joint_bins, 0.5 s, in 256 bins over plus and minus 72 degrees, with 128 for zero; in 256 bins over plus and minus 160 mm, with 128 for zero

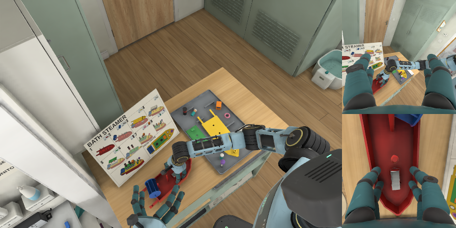R joints 27 24 -45 85 35 -79 61, 488 -132 53, 14 10 -98, 91 -40 9, 61, tips 19 -47 137, 19 31 138, -19 31 138, -19 -45 138. L joints 22 50 -8 131 -73 54 -97, 416 74 493, 25 -95 -18, -87 -30 38, 112, tips 19 66 131, 19 -66 131, -19 -66 131, -19 66 131. Torso joints 850. Base. Camera 254 215 1241, 28 -45 -85, -89 -45 -6

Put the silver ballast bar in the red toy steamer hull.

128 127 128 127 128 129 128 255 128 128 128 128 128 128 128 128 128 128 128 128 128 128 128 128 128 128 128 255 128 128 128 128 128 128 128 128 128 128 128 128 128 128 128 128
